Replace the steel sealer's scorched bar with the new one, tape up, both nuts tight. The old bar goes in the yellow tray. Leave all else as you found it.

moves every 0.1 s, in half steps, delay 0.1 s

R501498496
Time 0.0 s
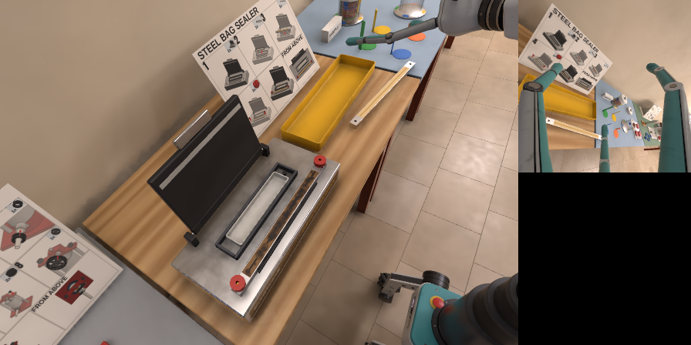C551 R562577399454526585574459553175t500404700i583548700m417548700e636532417

B503505500
B510516500
B518530500
B524540500
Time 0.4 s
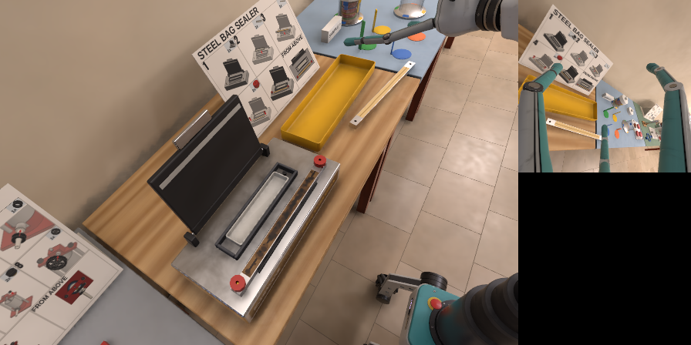C551 R560577398453526585574459553175t500404700i583548700m417548700e633532415

B526542500
B523536500
B514522500
hold
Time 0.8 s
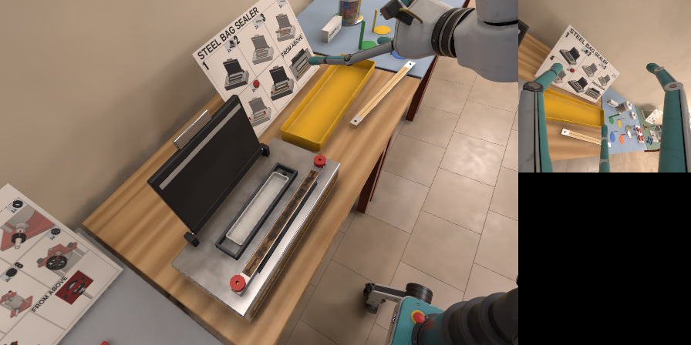C551 R541577385454525585574458553175t500404700i583548700m417548700e615531405

hold
hold
hold
R496498496
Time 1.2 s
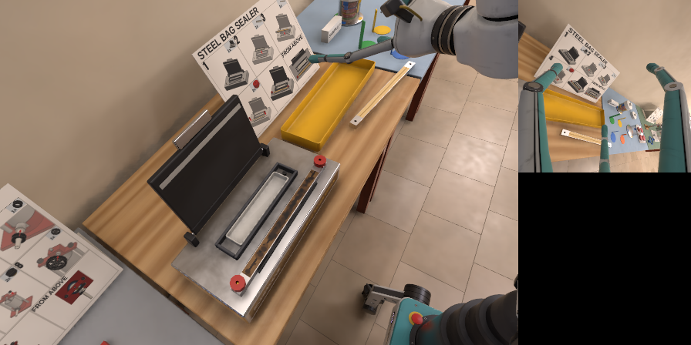C551 R543577388454526585574459553175t500404700i583548700m417548700e617533406

hold
hold
hold
hold
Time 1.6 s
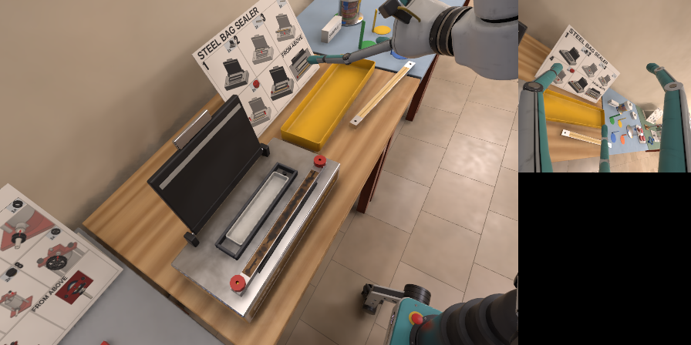C551 R542577387454526585574459553175t500404700i583548700m417548700e615532405

hold
R499502496484500515500t500502500i498499500m502499500e531506506
R492508491464502532500t500508500i493496500m507496500e546518516
R485514490433508554500t500512500i490494500m510494500e563546534
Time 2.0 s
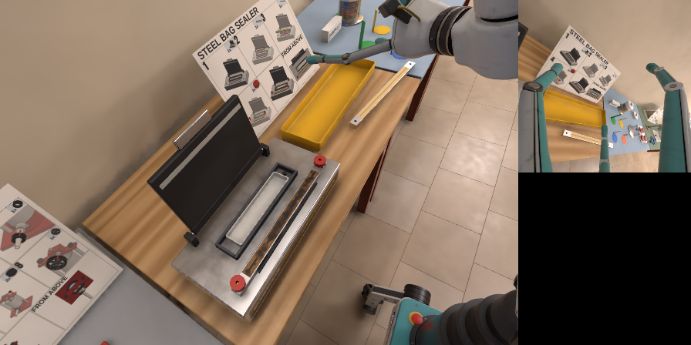C551 R541577387453527584575463554175t500405700i582547700m418547700e616532405

R479522487407514568500t500511500i490495500m510494500e569576548
R472530483390524573500t500511500i491495500m509495500e566590556
R468538478383530572500t500511500i490495500m510495500e557594550
R464546468382538562500t500511500i491494500m509495500
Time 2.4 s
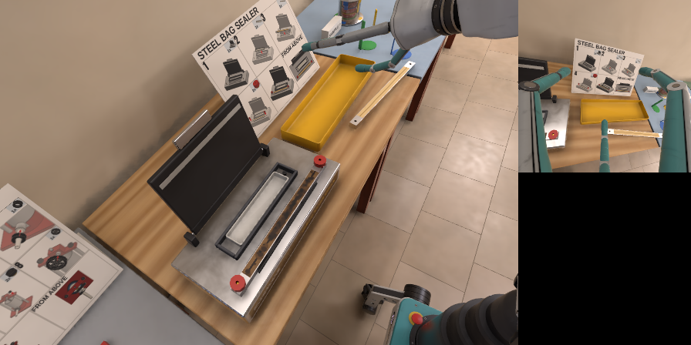C551 R536581383447547570584518552146t500421700i569540700m431540700e625540411

R460554461380546552500t500511500i491494500m509494500
R460558453379552539500t500511500i491494500m509494500
R461562448382560528500t500511500i490495500m510494500
R467564446388566517500t500511500i490495500m510495500
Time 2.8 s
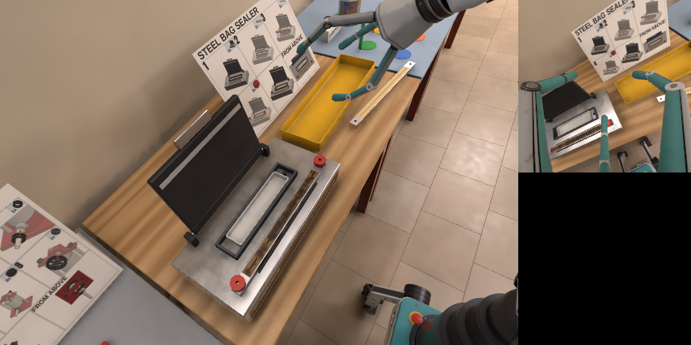C551 R529588376445570545579561503117t500436700i556532700m444532700e628551417

R470566443394572505500t500511500i490495500m510495500
R476568440401578496500t500511500i490494500m510494500
R478568440410584484500t500512500i490494500m510494500
R481570443420588475500t500512500i490494500m510494500e439510500
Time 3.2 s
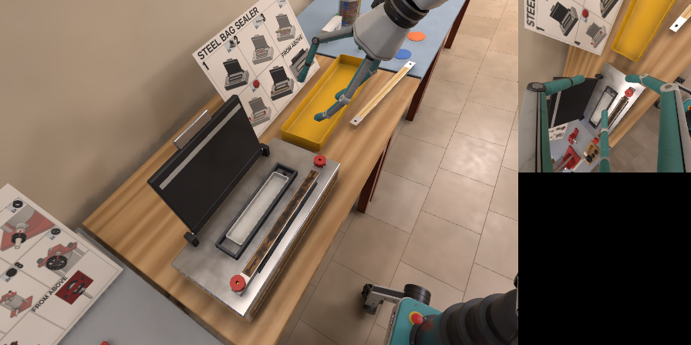C551 R523597369455587519566547441088t500451700i544526700m456525700e622557419

R484570449430592468500t500512500i490494500m510494500e435504496
R488572462441596468500t500512500i490494500m511494500
R491570473452600468500t500511500i489494500m511494500
R493564484462602467500t500506500i495497500m505497500
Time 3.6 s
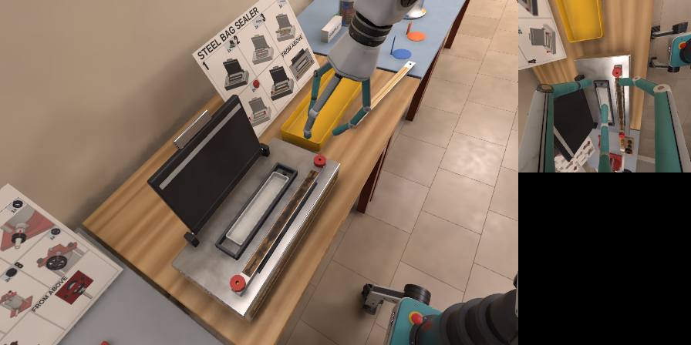C551 R519608363475597501530509405058t500467700i531518700m469518700e612558418

R493556490474602464500t500503500i495497500m504497500
R492548494487594460500t500505499i495497499m506497499e430486479
R492538494495584460500t500501500i498499500m502499500e426472469
R493528496499566467500e444474474
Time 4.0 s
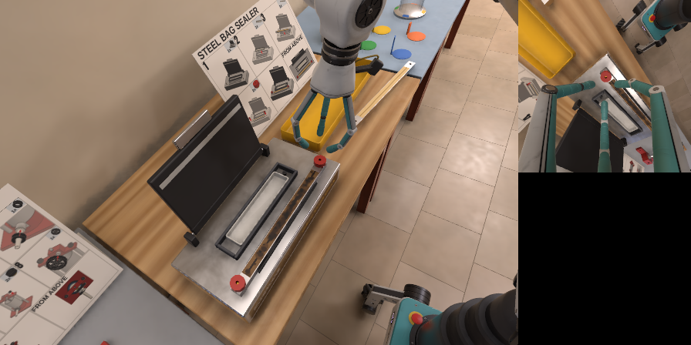C551 R517618365494600495476494403042t500473699i524514699m476514699e601558417

R497518497500548483500
R501510499502530493500
hold
hold
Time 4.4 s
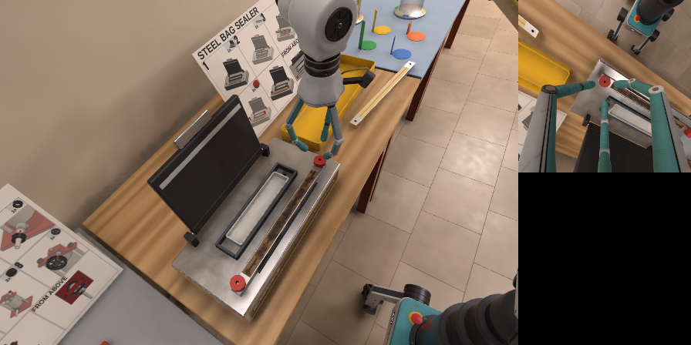C551 R517621366504600496451498413044t500472700i525514700m476514700e594554413

R501500496500500500500
hold
R500498497
hold
R500504497500502500500
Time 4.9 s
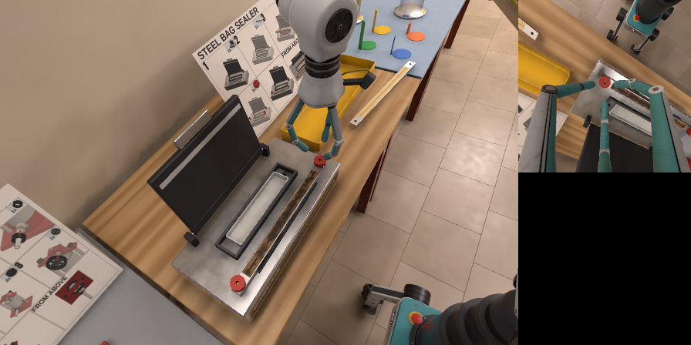C551 R517622366504600495450498413044t500472700i525514700m475514700e594554413

R504514496
R507528496500506500500
R509540494500508500500
R507546496500510500500
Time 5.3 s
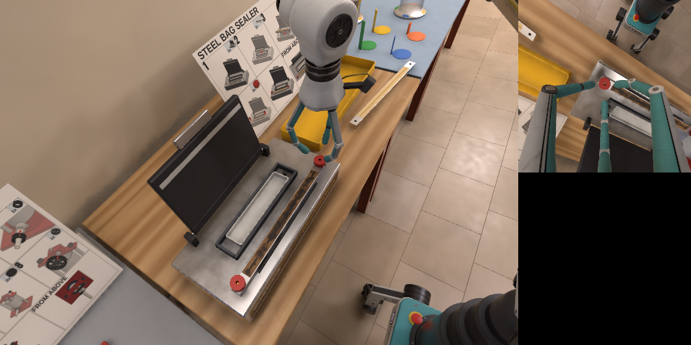C551 R517624366504600495449498414044t500472700i525514700m475514700e594555413

R506548494500510500500
R504542496500508500500
R503532497500506500500
R503520497501504501500
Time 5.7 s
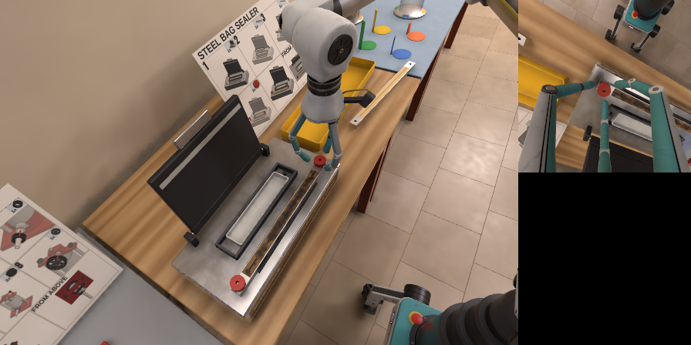C551 R518632365504600495445498417044t500472700i525514700m475514700e594558414

R501510496
hold
R500500497
Rt500506500i495497500m505497500
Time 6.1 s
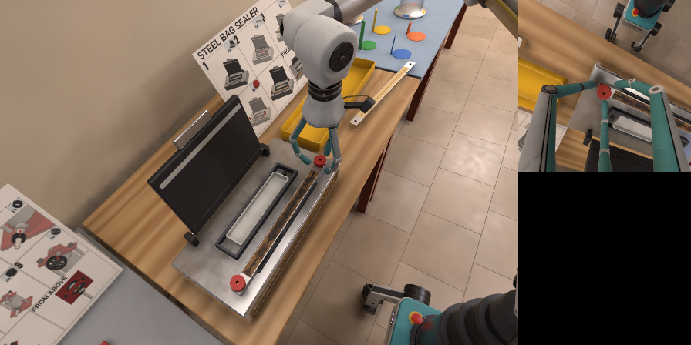C551 R518634365503600495443498418044t500472700i525514700m475514700e593559415

Rt500512500i490494500m510494500
Rt500504499i495497499m505497499
Rt500508497i489493496m511494496
Rt500501500i497498500m500500499
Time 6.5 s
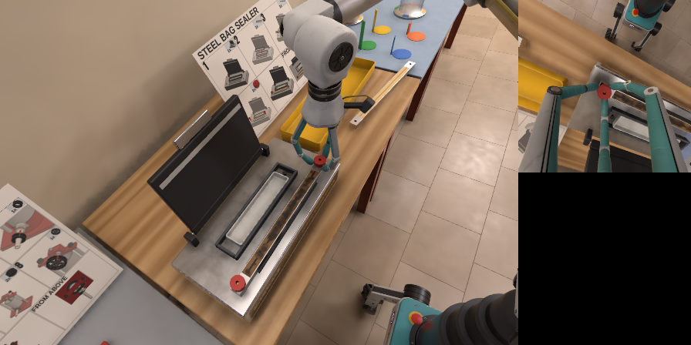C551 R518634366503600495443498418029t500479699i517510699m482511700e593559415

Rt500504500i496498500m505497499
Rt500508498i491495497m510494497
Rt500510497i489493496m514492496
hold
Ri489494496
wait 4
R500496494
R502494493
hold
hold
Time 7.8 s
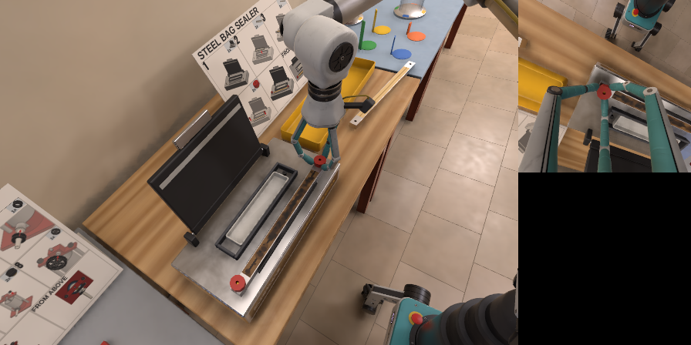C551 R518634365503600495443498418024t500481699i515509699m483510699e593559415

R500496494500456500500t500511496i487493495m515491494
R500496494500414500500t500513496i486492495m517490494e501510504
R500496494500376500500i485491494m519490493
R500496494500362500500t500514496i486491495
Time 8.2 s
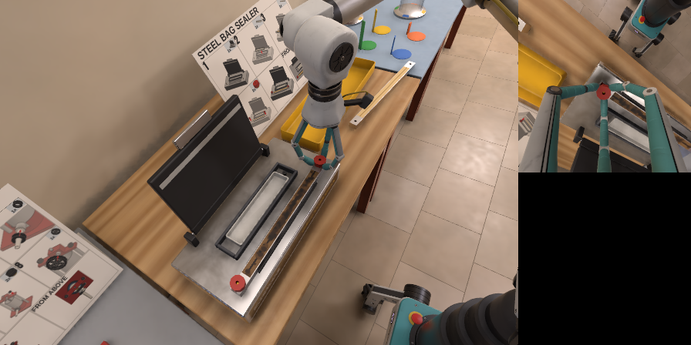C551 R518634364504600496465498406024t500481699i514509699m482509699e593560415

R500496494500356500500
R500496494500354500500i486492495m518491494e500520506
R500496494500352500500
R500496492500352500500
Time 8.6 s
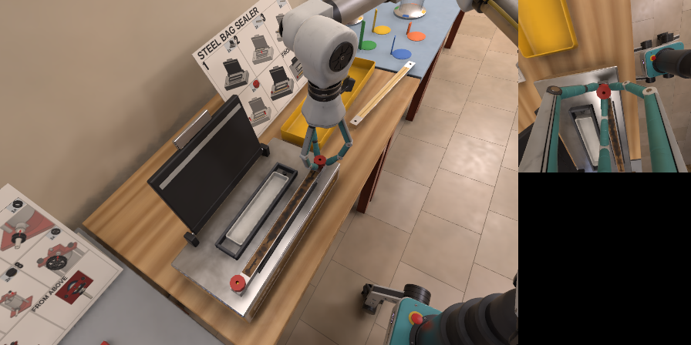C551 R518634361506600500540498408024t500481699i515508699m484509699e593563416

R500496492500352500500i484493494m516491494
R500496492500354500500e500520506
R502496493500354500500
R503496492500354500500
